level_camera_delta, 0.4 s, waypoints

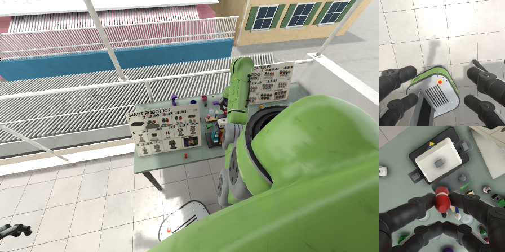R 216 584 537, -2 100 0, -95 -2 32, 10, tips 19 -12 146, 18 14 146, -18 6 143, -18 -4 143. L -592 620 -69, 1 100 0, -6 0 100, 57, tips 19 36 147, 18 -37 146, -18 -37 147, -18 36 147. Base. Camera 851, 0 82 58, 100 0 0

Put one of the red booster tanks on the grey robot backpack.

R499512499500500500490t500521489i500469483m500479488r500520488 L500500500500500500501i500500500m500500500r500500500 B500500500
